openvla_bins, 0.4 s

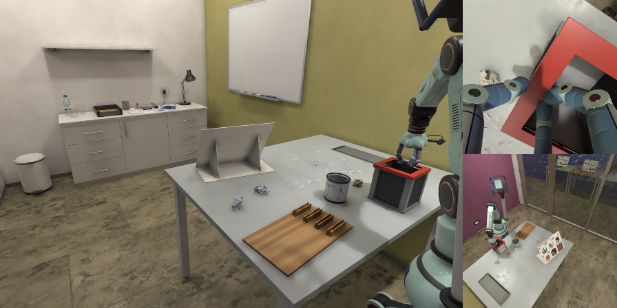R 762 42 1105, 10 89 44, -84 32 -44, 12, tips 0 -22 146, 5 9 140, -5 9 140. Base. Camera 594, 1 -93 -36

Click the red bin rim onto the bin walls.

128 134 130 128 128 128 30 128 128 128 128 128 128 128 128 128 128 128 128
